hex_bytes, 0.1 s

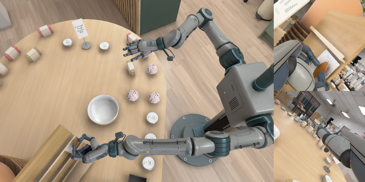R -2 860 597, -50 87 -3, -87 -50 -6, 0, tips 65 96 80, 23 118 112, 4 93 116, -14 119 113, -35 108 94. L -238 771 143, -85 8 53, 53 14 84, 1, tips 18 -31 105, 18 -63 105, 7 -32 69, -8 -29 64, -17 -31 57. Camera 1037, 0 90 43, 100 0 0

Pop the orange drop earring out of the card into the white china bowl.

800800800800800800FFF8008008008008008008008008008008008008008008008007FA79C7F87FC802FFB800800800800800800800800800800800800800800800
